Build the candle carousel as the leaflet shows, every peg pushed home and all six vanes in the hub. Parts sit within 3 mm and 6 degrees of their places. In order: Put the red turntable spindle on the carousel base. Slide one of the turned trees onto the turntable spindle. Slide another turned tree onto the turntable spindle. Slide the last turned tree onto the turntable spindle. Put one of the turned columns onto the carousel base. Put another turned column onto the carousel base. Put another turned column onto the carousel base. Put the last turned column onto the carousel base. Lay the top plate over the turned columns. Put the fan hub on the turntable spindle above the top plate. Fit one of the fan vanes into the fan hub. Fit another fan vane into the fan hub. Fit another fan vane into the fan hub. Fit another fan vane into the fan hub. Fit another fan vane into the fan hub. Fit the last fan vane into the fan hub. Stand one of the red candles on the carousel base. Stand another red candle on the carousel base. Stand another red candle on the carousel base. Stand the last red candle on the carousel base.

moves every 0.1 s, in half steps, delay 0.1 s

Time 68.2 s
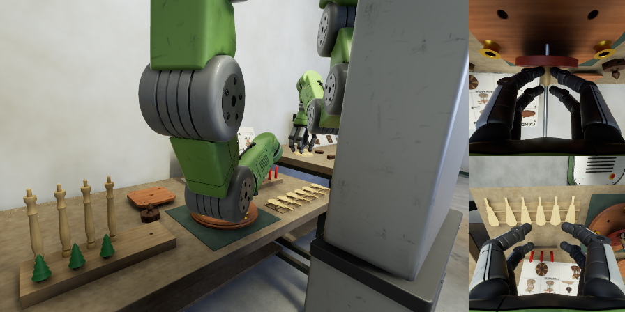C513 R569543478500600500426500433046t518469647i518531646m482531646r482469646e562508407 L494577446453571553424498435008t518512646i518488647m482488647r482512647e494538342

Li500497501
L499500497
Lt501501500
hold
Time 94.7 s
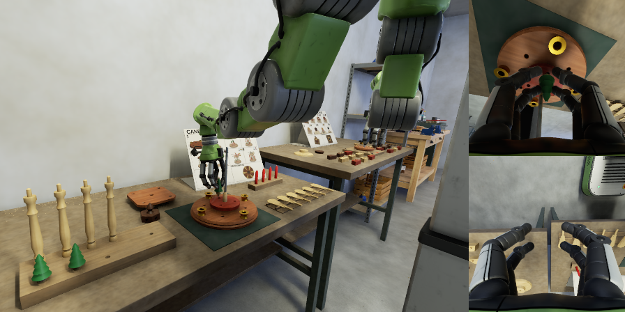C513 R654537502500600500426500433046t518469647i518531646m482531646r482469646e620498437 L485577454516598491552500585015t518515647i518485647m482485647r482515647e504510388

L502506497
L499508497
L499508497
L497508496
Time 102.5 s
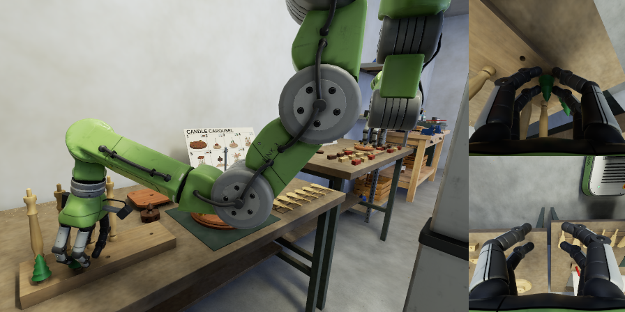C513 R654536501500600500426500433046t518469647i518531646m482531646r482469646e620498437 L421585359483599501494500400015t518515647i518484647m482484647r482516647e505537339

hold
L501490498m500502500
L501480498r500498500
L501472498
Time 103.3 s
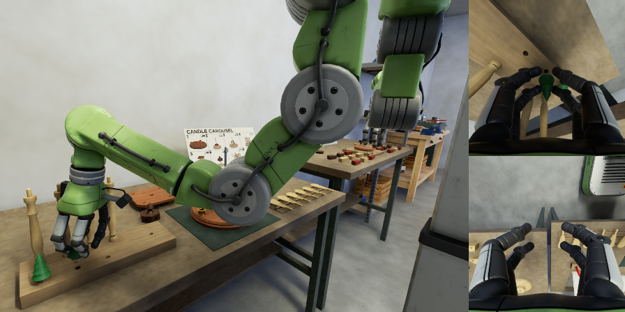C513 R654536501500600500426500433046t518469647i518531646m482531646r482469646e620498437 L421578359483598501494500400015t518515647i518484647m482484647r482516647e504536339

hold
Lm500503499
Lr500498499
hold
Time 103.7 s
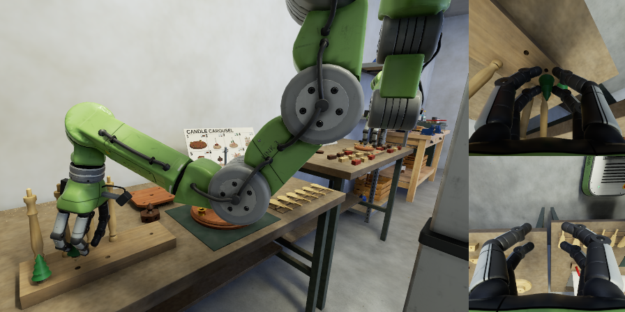C513 R654536501500600500426500433046t518469647i518531646m482531646r482469646e620498437 L421578359483599501494500400015t518515647i518484647m482484647r482516647e504536339

hold
hold
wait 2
L512496511500502500500
L528494527501504498500r500497499
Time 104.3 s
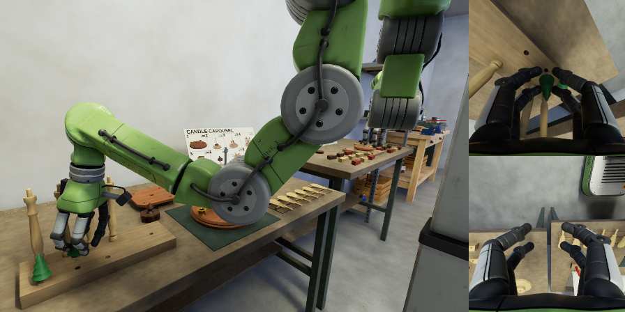C513 R654536501500600500426500433046t518469647i518531646m482531646r482469646e620498437 L421578359483599501494500400015t518515647i518484647m482484647r482516647e504536339

L550490546501508498500
L566486562499512497500m500503499
L576484574499514497500
L576486581499516497500
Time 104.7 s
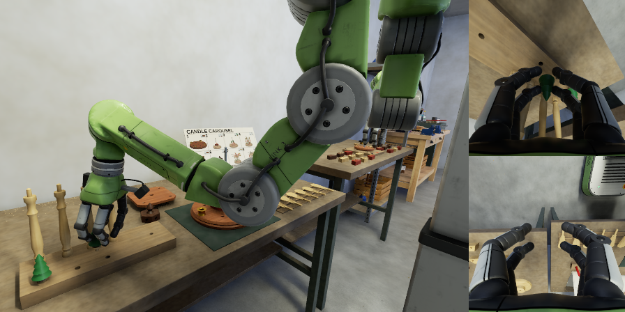C513 R654536501500600500426500433046t518469647i518531646m482531646r482469646e620498437 L432576369484599502487500401015t518515647i518484647m482484647r482516646e511537340

L570488589499516497500
L557490596502516497500
L534494604502512497500
L516498607
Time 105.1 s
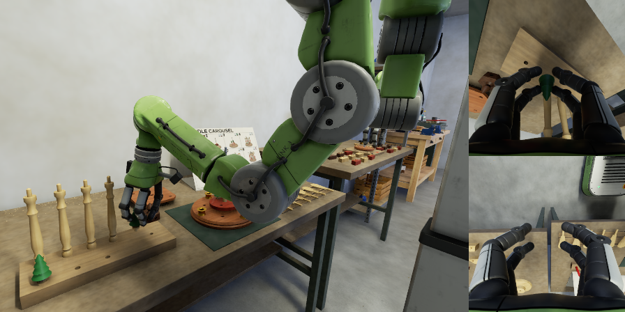C513 R654537502500600500426500433046t518469647i518531646m482531646r482469646e620498437 L446573388485599503476499403015t518515647i518484647m482484647r482516646e513536344

L521500603
L541500591r500497500
L572496565503502499500
L598492538
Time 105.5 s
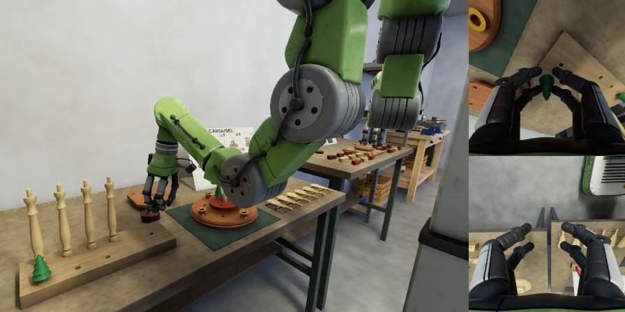C513 R653537502500600500426500433046t518469647i518531646m482531646r482469646e620498437 L452574409486599502475499403015t518515647i518484647m482484647r482516647e511535352

L614490517r500497499
L616490509501502498500m500504499
L614492513
L611492523
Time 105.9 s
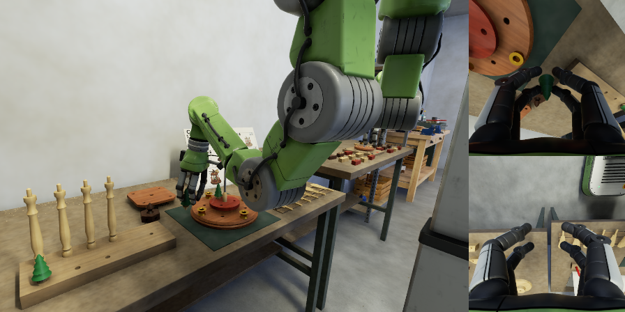C513 R654537501500600500426500433046t518469647i518531646m482531646r482469646e620498437 L475572413486599503474499404015t518515647i518484647m482485647r482515647e520536347

L603494541501502498500
L593496559
L575498578499502497500
L559498592
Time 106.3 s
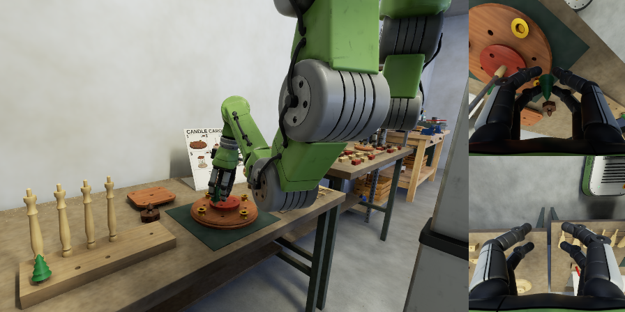C513 R654537502500600500426500433046t518469647i518531646m482531646r482469646e620498437 L496571422486599503473499404015t518515647i518484647m482485647r482515647e522536352

L543498595r500497498
L534500587m500503499
L526506569503502499500
L519514552
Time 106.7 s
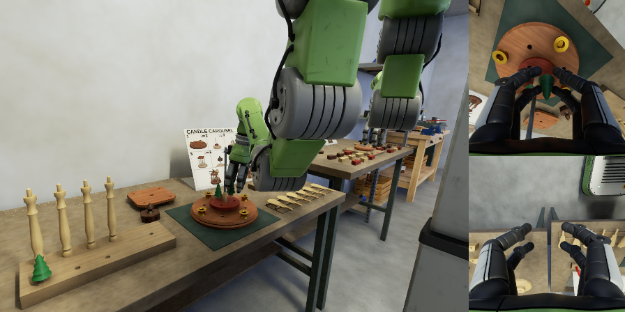C513 R654537502500600500426500433046t518469647i518531646m482531646r482469646e620498437 L505571441486599502473498404015t518515647i518484647m482485647r482515646e523532367

L510520528
L503522511
L498514499
L497506496
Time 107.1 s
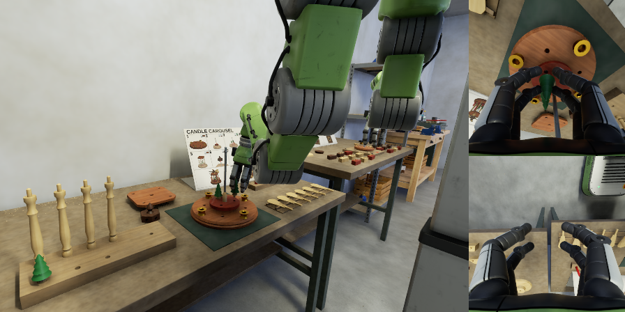C513 R654537502500600500426500433046t518469647i518531646m482531646r482469646e620498437 L507575446486599503472499404015t518515647i518484647m482485647r482515646e523532370

hold
Lr500496500
hold
hold
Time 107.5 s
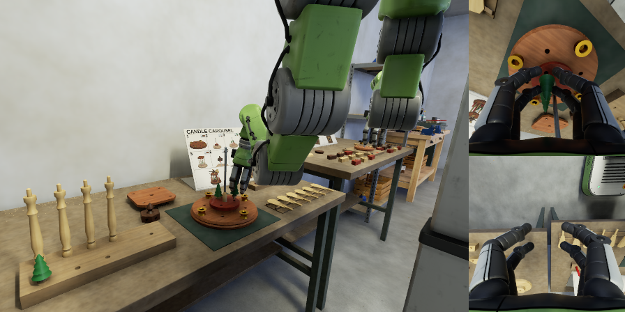C513 R654537502500600500426500433046t518469647i518531646m482531646r482469646e620498437 L507576446487599503472499404015t518515647i518484647m482485647r482515647e523532369

hold
hold
hold
L501500498
L501502498
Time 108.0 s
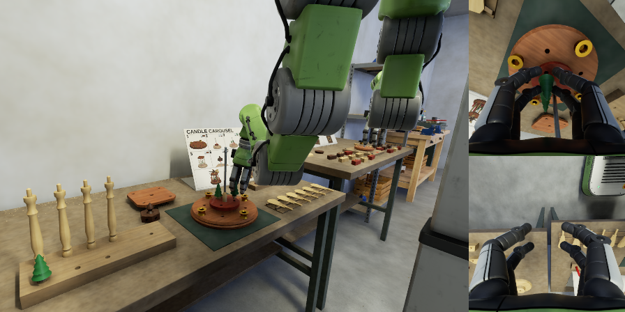C513 R654537502500600500426500433046t518469647i518531646m482531646r482469646e620498437 L507576446487599503472500404015t518515647i518484647m482485647r482515647e523532369

L501504498
L501506498r500497498
L499508497
L500508496
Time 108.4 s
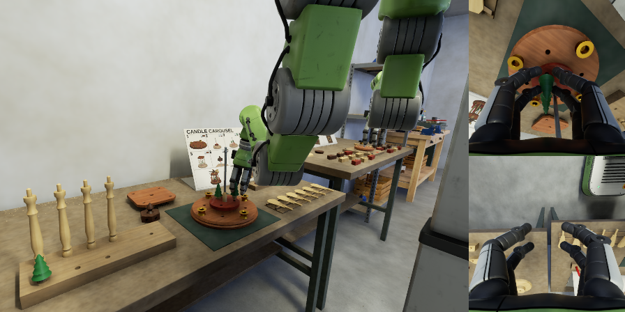C513 R654537502500600500426500433046t518469647i518531646m482531646r482469646e620498437 L507577446487599503472499404015t518515647i518484647m482485647r482515647e523533369

L499508497
L499508497
L498508499
L499508497m500503498
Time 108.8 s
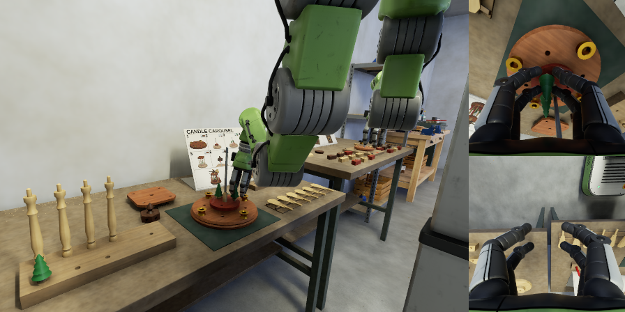C513 R654537502500600500426500433046t518469647i518531646m482531646r482469646e620498437 L507579446487599503472499404015t518515647i518484647m482485647r482515646e523533369

L499508497
L499506497
Lm500503499
hold
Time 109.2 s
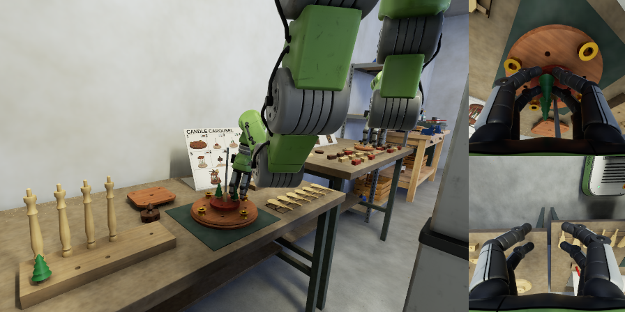C513 R654537502500600500426500433046t518469647i518531646m482531646r482469646e620498437 L507581446487599503472499404015t518515647i518484647m482485646r482515646e523533369

hold
Lr500497500
Lm500503500
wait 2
L499500497t500506500i500495500m500497500r500504500
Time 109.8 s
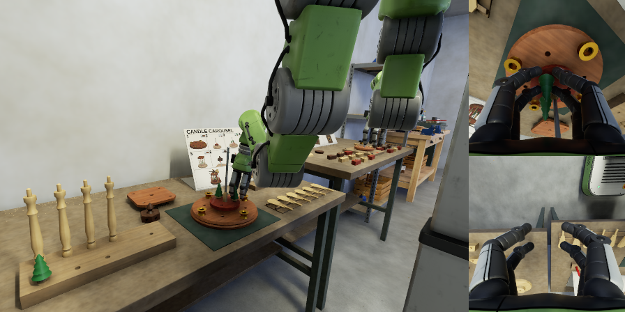C513 R654537502500600500426500433046t518469647i518531646m482531646r482469646e620498437 L507580446487599503472500404015t518515647i518484647m482484647r482515647e523533369

L497500498t500508500i500493500m500494500r500508500
Li500493500m500493499r500509499
Lm500494500r500506500
Lm500497500
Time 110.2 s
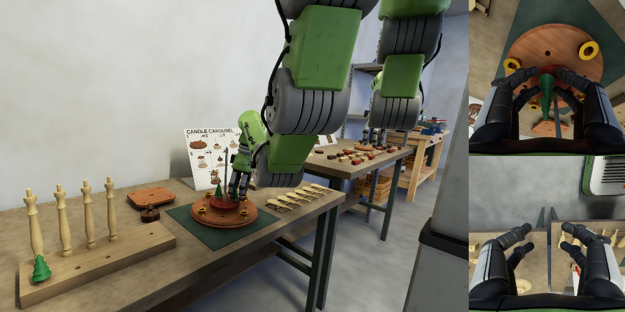C513 R654537502500600500426500433046t518469647i518531646m482531646r482469646e620498437 L506581446487599503472499404027t518522647i518479647m482480646r482521647e523533369

hold
L502496497
L502480497
L504464493
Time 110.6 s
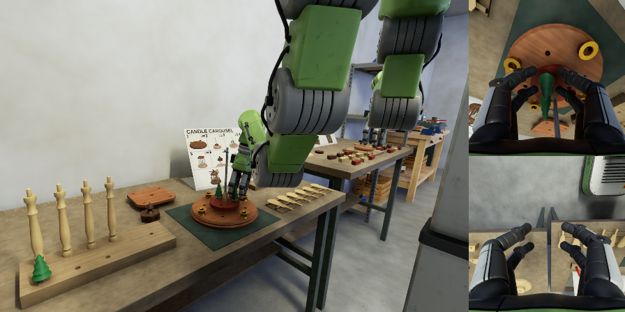C513 R654537502500600500426500433046t518469647i518531646m482531646r482469646e620498437 L506579446487599503472499404030t518523647i518477647m482477646r482523647e523533369

L502450480
L496450461
L481468432499502497500
L466492408
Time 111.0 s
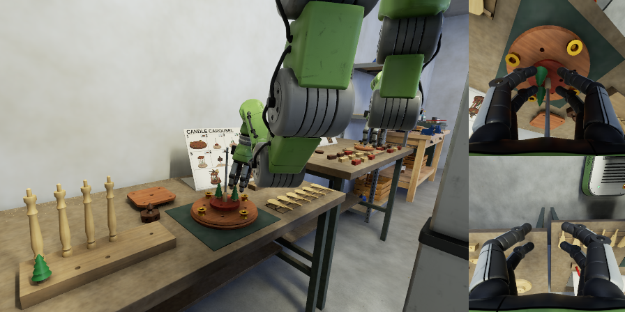C513 R654537502500600500426500433046t518469647i518531646m482531646r482469646e620498437 L505571439487599504471500404030t518523647i518477647m482477646r482523647e523533364

L450506397497500496500
L436508401
L425508408
L416506417498500499500
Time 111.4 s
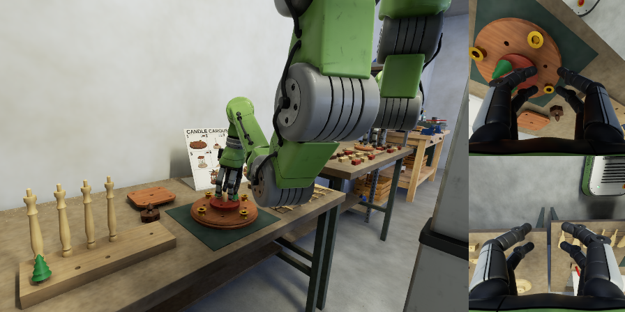C513 R654536501500600500426500433046t518469647i518531646m482531646r482469646e620498437 L493572420489599504471501404030t518523647i518477647m482477646r482523647e522537349

L408504422497500498500
L406504427e491494479
Re500502500 L402502430497500498500e487490486
L401502431
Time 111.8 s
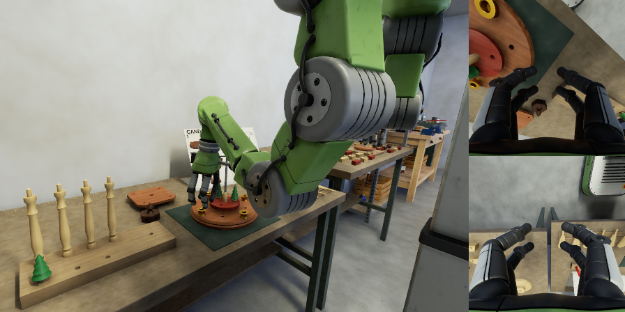C513 R654536502500600500426500433046t518469647i518531646m482531646r482469646e620498437 L477572407491600503471500404030t518523647i518477647m482477646r482523647e521537344

L400500433498498499500
L401500431498498499500
L403494428498500499500
L407492424
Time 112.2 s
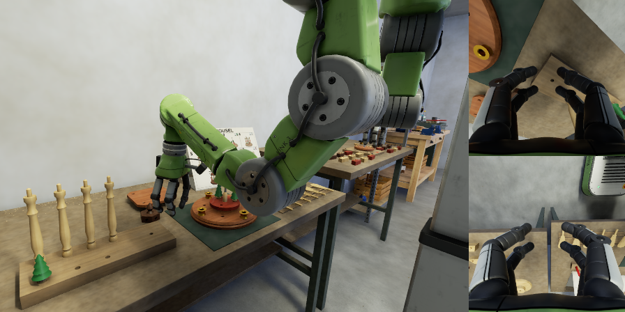C513 R654537502500600500426500433046t518469647i518531646m482531646r482469646e620498437 L457572394493600502471500404030t518523647i518477647m482477646r482523647e516535344

L416484417
L424478410500500504500
L434470404502502505500
L442466399501502507500
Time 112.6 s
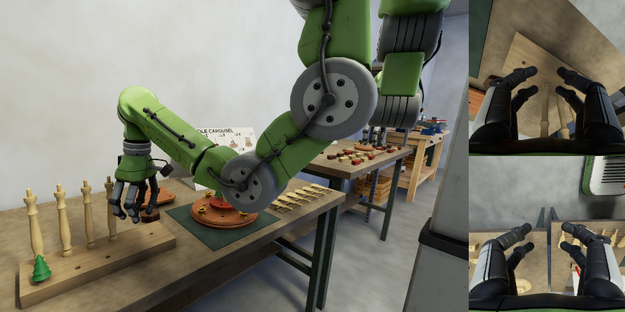C513 R654537502500600500426500433046t518469647i518531646m482531646r482469646e620498437 L439568375492600503470501405030t518523647i518477647m482477646r482523647e509532342

L444470398501502507500
L443478400501502507500
L433498410501500507500
L426518423501500507500
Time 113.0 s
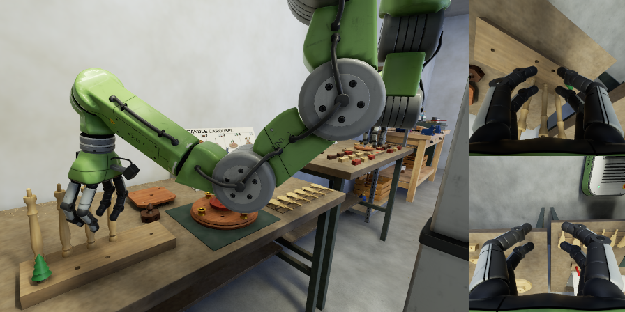C513 R654537501500600500426500433046t518469647i518531646m482531646r482469646e620498437 L426564356488599505469501405030t518523647i518477647m482477646r482523647e503531338

L428538444502500505500
L439546462502502505500
L454552477
L467552486500500504500
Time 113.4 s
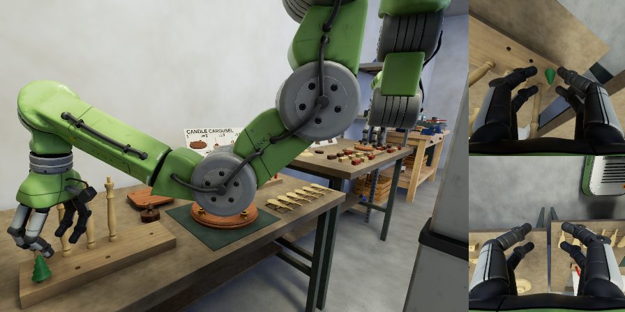C513 R653536501500600500426500433046t518469647i518531646m482531646r482469646e620498437 L414571348486599506468501405030t518523647i518477647m482477646r482523647e497531336

L480554496
L488554500
L494544503
L496532503
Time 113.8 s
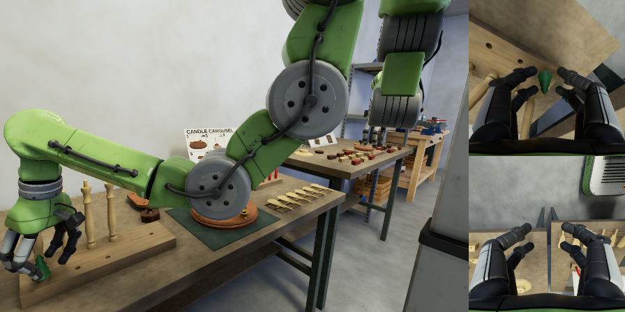C513 R654536501500600500426500433046t518469647i518531646m482531646r482469646e620498437 L410583347485599506468501405030t518523647i518477647m482477646r482523647e495533336

L499516502
hold
L501500498
hold
hold
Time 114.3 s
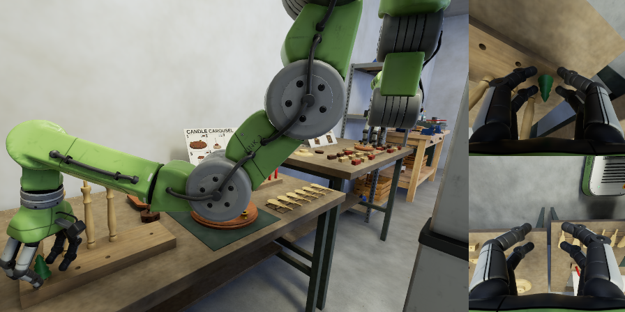C513 R654536501500600500426500433046t518469647i518531646m482531646r482469646e620498437 L409585347484599506468500405030t518523647i518477647m482477646r482523647e495533336

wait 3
L502498501t500495500i500506500m500504500r500495500
L503498502
Lt500495500m500504500r500495500
Lt500496500i500504500m500504500r500495500
Lt500498499i500503499m500502499r500497499
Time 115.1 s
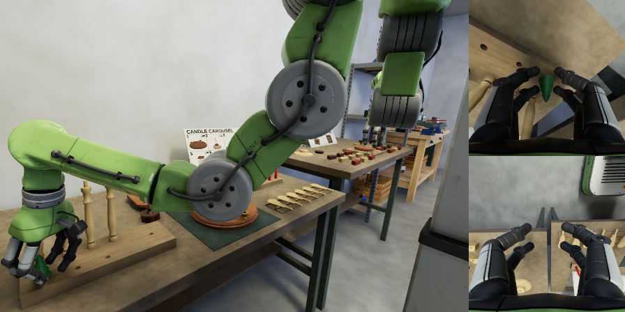C513 R654536501500600500426500433046t518469647i518531646m482531646r482469646e620498437 L410585348484599506468500405020t518518647i518482647m482481646r482519647e496533336

Lt500493498i500510497m500509498r500491497
Lt500499500i500502500m500501500r500499500
Lt500495499i500507498m500507498r500493498
L501498498t500502501i500496501m500501501r500500501
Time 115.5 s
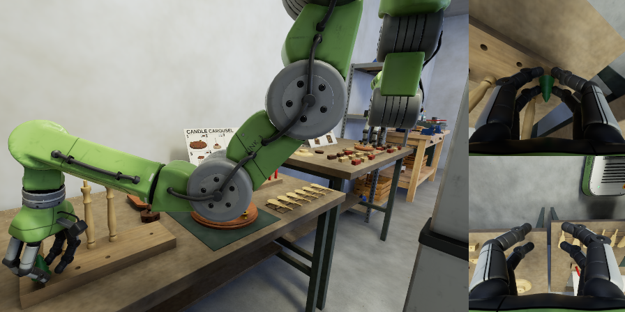C513 R654536501500600500426500433046t518469647i518531646m482531646r482469646e620498437 L410585348484599506468500405009t518513646i518488646m482484646r482516646e496533336

L501496498
L501488498
L501480498m500502500r500499500
L501472498r500498500
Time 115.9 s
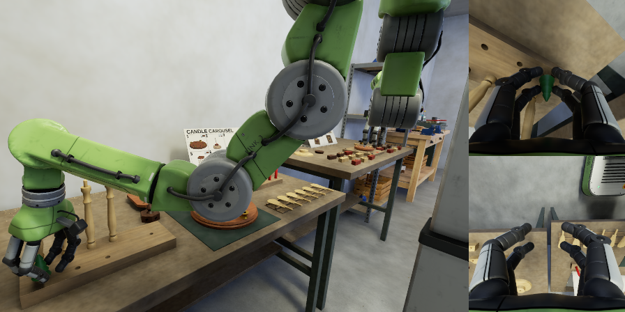C513 R654536501500600500426500433046t518469647i518531646m482531646r482469646e620498437 L410584348484599506468500405013t518515646i518485646m482484647r482517647e496533336

L501470498
L501474498m500502499r500497499
L501482498
L498488499
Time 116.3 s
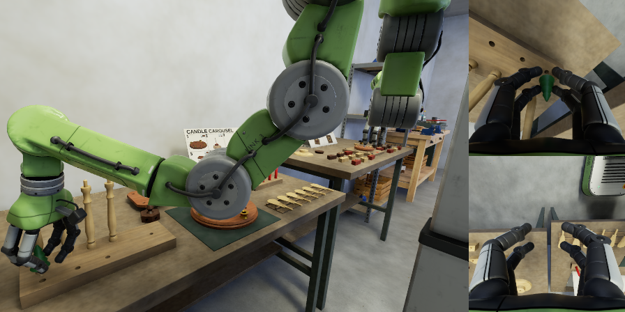C513 R654536501500600500426500433046t518469647i518531646m482531646r482469646e620498437 L410579348484599506468500405014t518515646i518485646m482484647r482516647e495532336

hold
Lm500503499
Lr500497499
hold
hold
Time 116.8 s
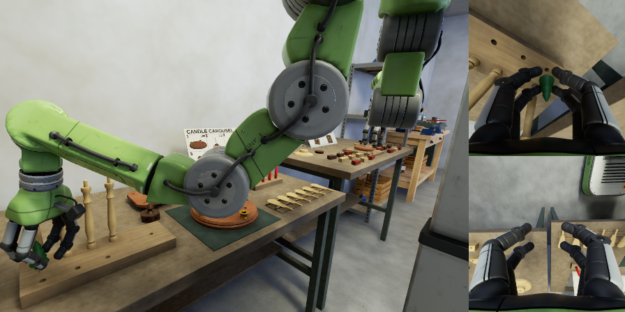C513 R654536501500600500426500433046t518469647i518531646m482531646r482469646e620498437 L410578348484599506468500405014t518515646i518485646m482484647r482516647e495532336

L503500499
hold
hold
L501500498m500504498r500497498
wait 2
Lr500496499
hold
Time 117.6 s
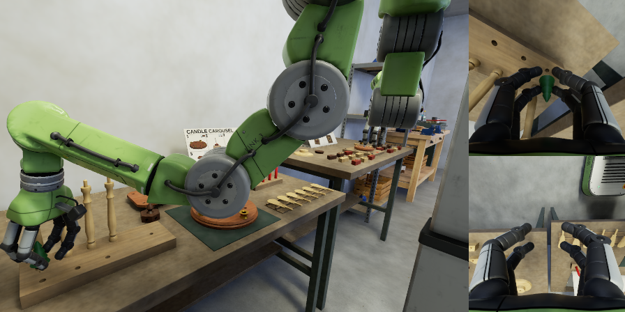C513 R654536501500600500426500433046t518469647i518531646m482531646r482469646e620498437 L410578348484599506468500405014t518515646i518485646m482485646r482516646e495532336

hold
L512498511500504500500
L525496525500510500500
L543494547500516500500m500504499r500495499
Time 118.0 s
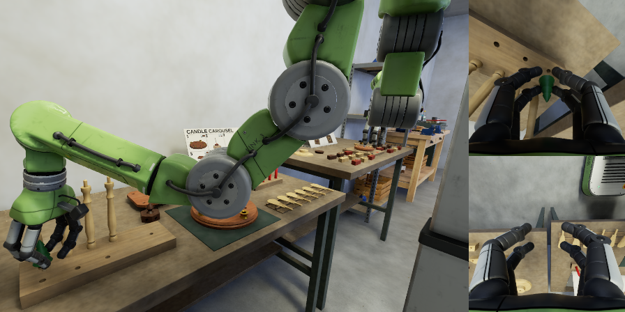C513 R654536501500600500426500433046t518469647i518531646m482531646r482469646e620498437 L412578351484599506465500406014t518515646i518485646m482485646r482516646e497533337

L559494563500520500500
L568494575500524500500m500504500
L573494579501526498500
L571492583501528498500
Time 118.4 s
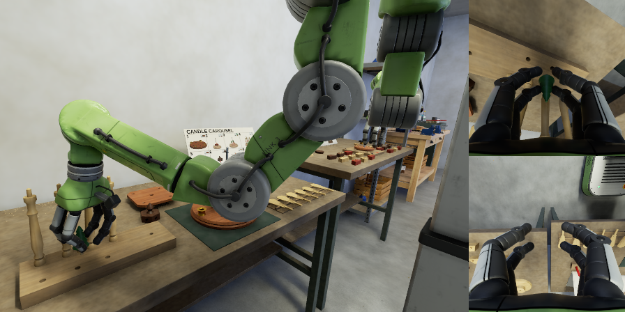C513 R654536501500600500426500433046t518469647i518531646m482531646r482469646e620498437 L425576365485599508451500413014t518515646i518485646m482484647r482515647e506535339

L572492581501528498500
L572492581501528498500
L572492581501528498500m500504498
L572492581501528498500
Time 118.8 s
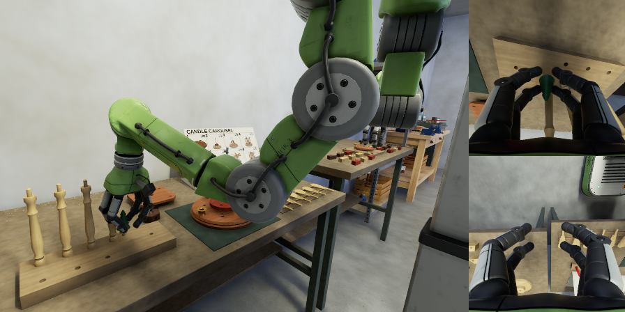C513 R654537502500600500426500433046t518469647i518531646m482531646r482469646e620498437 L440575382487599510435499424014t518515646i518485646m482484647r482515647e513535340

L574492580503528499500m500505498
L574494580503526499500
L575494578501526498500
L576494577501528498500
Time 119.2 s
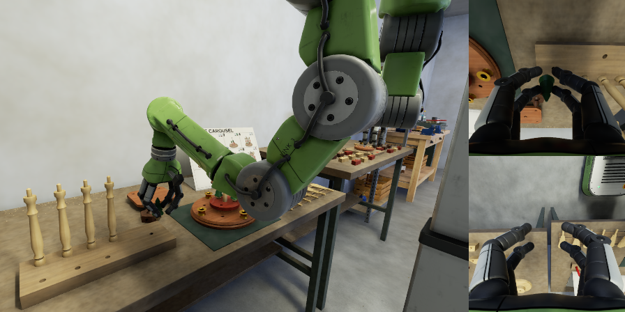C513 R654537502500600500426500433046t518469647i518531646m482531646r482469646e620498437 L456573399489599512422499438014t518515646i518485646m482484647r482515647e517535342

L577494575501528498500
L577494575503528499500
L578494573503528499500m500505498
L581494572501528498500
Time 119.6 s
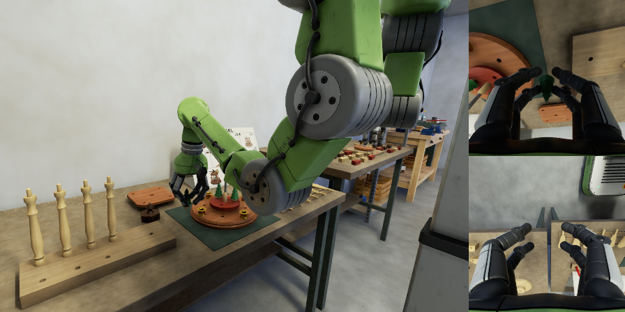C513 R654537502500600500426500433046t518469647i518531646m482531646r482469646e620498437 L472572414492599514411499455014t518515646i518485646m482484647r482515647e519535345

L580494570501526498500r500495498
L572494565501524498500
L563498556501522498500
L551504544503518499500
